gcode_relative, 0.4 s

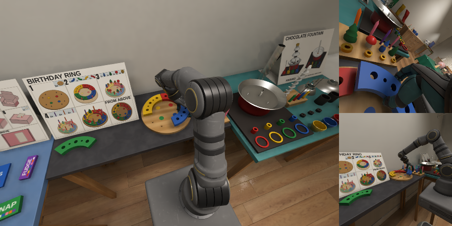R 414 -85 66, 0 0 -100, -71 -70 0, 44, tips 12 9 105, 17 66 105, 3 66 106. Base. Camera 12 134 617, 60 -20 -78, -32 -95 0

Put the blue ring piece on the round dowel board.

G91 G1 X0.7 Y-0.3 Z-0.4 A-0.2 B-0.5 C-0.4 S29.6
M100 (thumb) 1.0 -0.4 -0.7
